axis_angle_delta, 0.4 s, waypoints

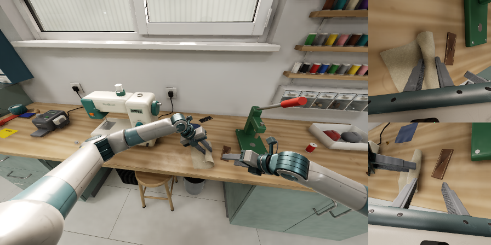R 549 -171 66, 55 45 -70, 0 -85 -53, 64. L 626 -63 30, 14 -57 -81, 0 -82 58, 29. Base. Camera 141 9 588, 79 9 -61, 11 -99 0

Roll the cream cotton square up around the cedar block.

right position: 0.0 0.0 0.0
left position: 0.0 0.6 -0.1; rotation: -1.00 -0.02 0.00 10.5; gripper: 2.5
base: 0.0 0.0 0.0
